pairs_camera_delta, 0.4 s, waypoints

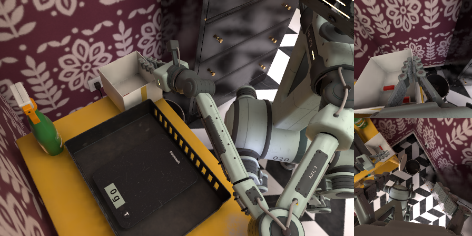R 59 -480 706, -38 55 74, 14 -76 63, 116. L -94 -166 814, -60 -39 70, 78 -50 39, 2. Camera 1466, 4 -57 -82

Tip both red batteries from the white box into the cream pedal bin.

R: position x=+0 y=+0 z=+0 | L: position x=+2 y=-22 z=-33 rotation rx=-0.2 ry=+0.0 rz=+0.1 grip=-2
